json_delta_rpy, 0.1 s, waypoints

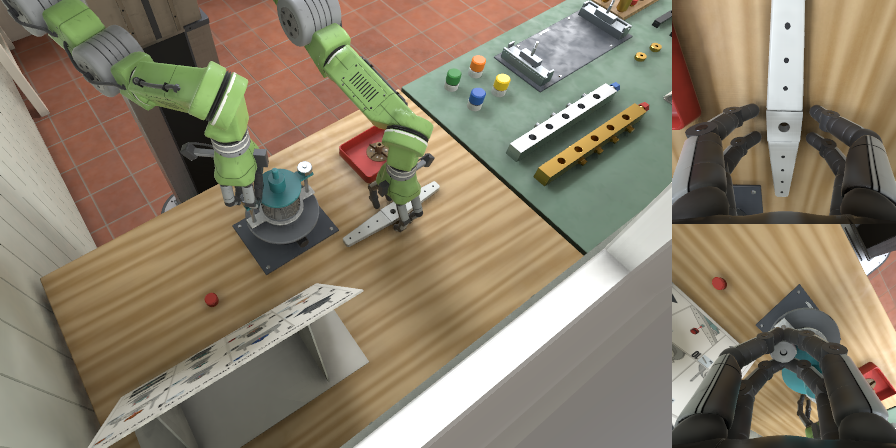R 514 -67 177, 0 0 -100, -76 65 0, 0, tips 19 -6 147, 18 6 147, -18 5 146, -18 -4 146. L 624 215 15, 0 0 -100, 100 0 0, 56, tips 18 36 147, 18 -36 146, -18 -36 147, -18 36 147. Base. Camera 1019 -218 901, -43 30 -85, 58 82 0

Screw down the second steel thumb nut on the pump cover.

{"right": {"position": {"x": 0.5, "y": -1.5, "z": 1.0}, "rotation": {"roll": -0.1, "pitch": 0.2, "yaw": -55.9}, "thumb": {"thumb_x": -1.0, "thumb_y": 13.3, "thumb_z": -6.4}, "index": {"index_x": 0.0, "index_y": -20.3, "index_z": -10.8}, "middle": {"middle_x": 0.0, "middle_y": -17.3, "middle_z": -9.0}, "ring": {"ring_x": 0.0, "ring_y": 16.8, "ring_z": -9.0}}, "left": {"position": {"x": 0.1, "y": -1.0, "z": 0.2}, "thumb": {"thumb_x": 0.0, "thumb_y": 0.2, "thumb_z": 0.0}, "index": {"index_x": 0.0, "index_y": 0.0, "index_z": 1.0}, "middle": {"middle_x": 0.0, "middle_y": 0.8, "middle_z": 0.0}, "ring": {"ring_x": 0.0, "ring_y": 0.1, "ring_z": 0.1}}, "base": {"forward": 0.5, "left": 0.1, "turn_left": 0.0}}
